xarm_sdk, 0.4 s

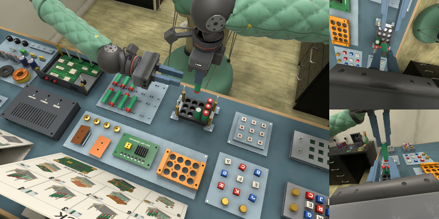R 721 87 155, -8 99 -7, 99 8 8, 23. L 721 151 190, 1 0 -100, -100 0 -1, 17. Base. Camera 1134 222 698, -47 -21 -86, -38 93 -1
right.set_servo_cartesian([721.3, 87.0, 154.8, 132.2, -84.0, 142.3])
right.set_gripper_position(176)
left.set_servo_cartesian([720.8, 150.8, 190.3, -179.6, -0.2, -89.8])
left.set_gripper_position(129)
base.move(0.0, 0.0, 0.0)

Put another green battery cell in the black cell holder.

right.set_servo_cartesian([723.9, 56.6, 150.7, 140.4, -72.5, 142.3])
left.set_servo_cartesian([722.0, 167.8, 180.8, -179.6, -0.2, -89.7])
left.set_gripper_position(0)
base.move(-0.1, 0.0, 0.0)
